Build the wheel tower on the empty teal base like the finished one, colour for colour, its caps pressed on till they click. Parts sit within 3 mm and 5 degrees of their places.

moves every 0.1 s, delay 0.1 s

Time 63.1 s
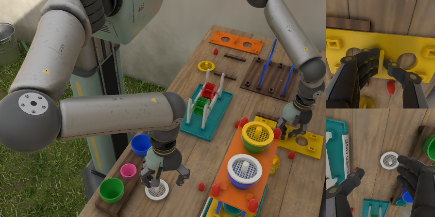C546 R500699373500600500401500517065t500458644i523541646m500541646r477541646e447594335 L611728439494600502591506460005t500513646i523490647m500490647r477490648e573616486

Lt500481490i500509495m500510495r500510494
Lt500470482i500514492m500515492r500516492
Lt500469480i500515492m500516492r500517492
L499493501t500470481i500515493
L499483501
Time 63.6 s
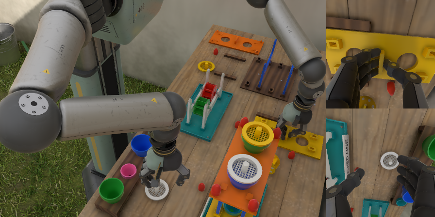C546 R500700373500600500401500517065t500458644i523541646m500541646r477541646e447594335 L611729439494600502591506460002t500511644i523492646m500492646r477492646e573616486

L500472502500501499500
L499463503500504500500
L494457505500510500500
L485456509500518500500
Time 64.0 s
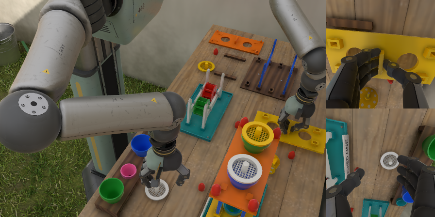C546 R500699373500600500401500517065t500458644i523541646m500541646r477541647e447594335 L611720439495600502591506458002t500511644i523492646m500492646r477492646e578607490

L474459514500523500500
L463467519500525500500
L456476522501525501500
L452479523501525501500
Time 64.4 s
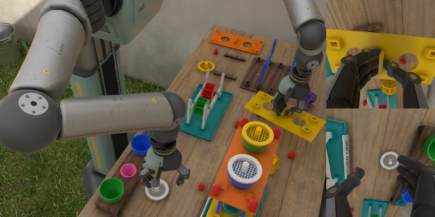C546 R500699373500600500401500517065t500458644i523541646m500541646r477541646e447594335 L601701444497600503573505431002t500511644i523492646m500492646r477492646e584591503

L452480523500525501500e503477519
L452481524500526501500e501476516
L452481524501526501500
L452481523501525501500
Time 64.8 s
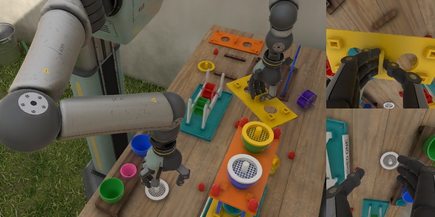C546 R500699373500600500401500517065t500458644i523541646m500541646r477541646e447594335 L582693452498600504546505411002t500511644i523492646m500492646r477492646e585581512

L452481523500525501500
L453481524500525500500
L452482524501525500500
L453484522501524501500e495485493
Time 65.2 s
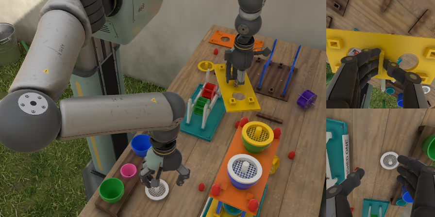C546 R500699373500600500401500517065t500458644i523541646m500541646r477541646e447594335 L558684462500600505503505400001t500511644i523492646m500492646r477492646e584573515

L459495520501523501500e496493488
L468512516500521501500e498508484
L479523511500517501500
L490525506500512501500
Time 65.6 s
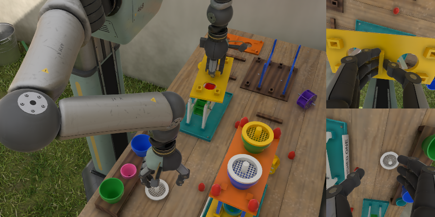C546 R499699373500600500401500517065t500458644i523541646m500541646r477541646e447594335 L541683470502600505469505405001t500511644i523492646m500492646r477492646e583571510

L498518502500506500500
hold
hold
hold
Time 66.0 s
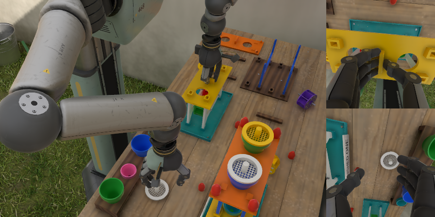C546 R500699373500600500401500517065t500458644i523541646m500541646r477541647e447594335 L539691471502600505458506409001t500511644i523492646m500492646r477492646e583577506

hold
L500501501501500500500
L500503500502500499500
L499504499502501499500
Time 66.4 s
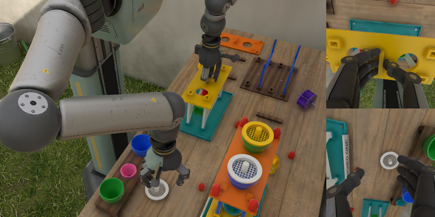C546 R500699373500600500401500517065t500458644i523541646m500541646r477541647e447594335 L539691471502600506458506409001t500511644i523492646m500492646r477492646e583578506

L499503500
L499503502
L500503502
L500504502
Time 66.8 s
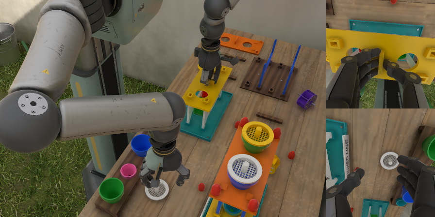C546 R500700373500600500402500517065t500458644i523541646m500541646r477541646e447594335 L538693471503600508458508410001t500511644i523492646m500492646r477492646e582579503

L500503501
L499503501
L499503501
L499502501
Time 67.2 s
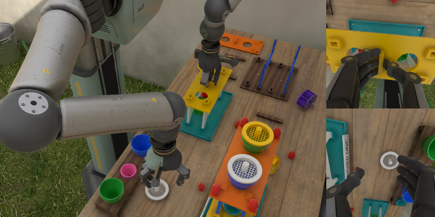C546 R500699373500600500401500517065t500458644i523541646m500541646r477541647e447594335 L539695471503600508458508410001t500511644i523492646m500492646r477492646e583581503

Lt500471483m500517492r500517492
hold
hold
L500499501
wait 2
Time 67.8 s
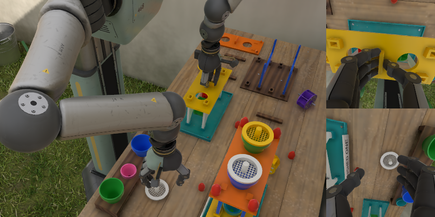C546 R500700373500600500401500517065t500458644i523541646m500541646r477541647e447594335 L539695471503600508458508410001t500511644i523492646m500492646r477492646e583581503

hold
L499501501t500482491i500510496m500510496r500511496
L499502501t500497498i500502499m500502499r500502499
Lt500501500i500499500m500499500r500499500
hold
Lt500501500
Li500499500m500499500r500499500
Lt500505501i500496500m500496500r500496500
L500499502500499500500t500511501i500491499m500490499r500490499
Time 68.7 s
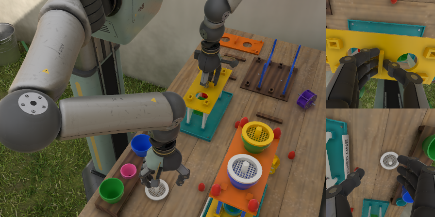C546 R500700373500600500401500517065t500458644i523541646m500541646r477541646e447594335 L539695471503600508458508410005t500512643i523489646m500489647r477489647e583581503

L500489502500496500500t500514502i500491500m500491500
L503479502500492500500t500514501i500494500m500494500r500494500
L516477504499484500500t500504501
L530480506499477501500t500499500
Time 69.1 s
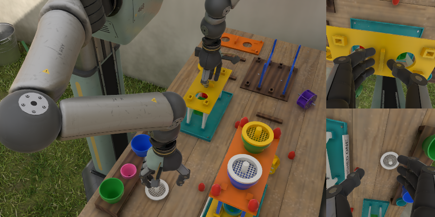C546 R500700373500600500401500517065t500458644i523541646m500541646r477541647e447594335 L539691471502600508464508407025t500523645i523481646m500480646r477480646e583578505

L543488509499472501500t500496500
L551495510498468500500t500497500
L554499510498467499500e503500542
L554499509499467499500e501500534
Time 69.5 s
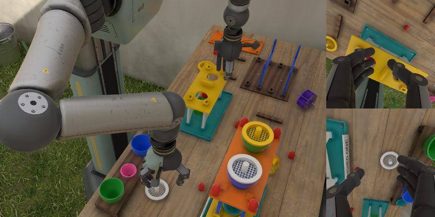C546 R500699373500600500401500517065t500458644i523541646m500541646r477541646e447594335 L557685474498600506504506400025t500522645i523480646m500480646r477480646e585574525

L554498509499467499500e500503530
L555497509498467499500e499505526
L554498509498467498500e499505520
L554498509499467498500e500506513
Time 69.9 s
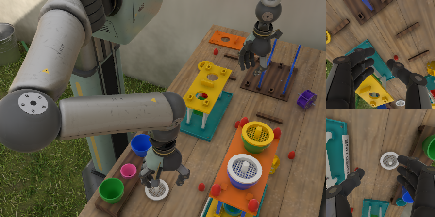C546 R500700373500600500402500517065t500458644i523541646m500541646r477541646e447594335 L581685478497600503552504415024t500522645i523480646m500480646r477480646e585575539

L548498509499471498500e500505507
L541498507499475498500
L532499506499480499500
L524499504500484499500
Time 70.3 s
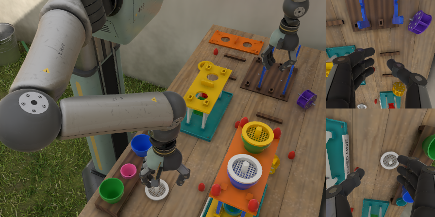C546 R500699373500600500401500517065t500458644i523541646m500541646r477541646e447594335 L602684482498600500584502446024t500522645i523480646m500480646r477480646e585577544

L513499503500491499500
hold
hold
hold
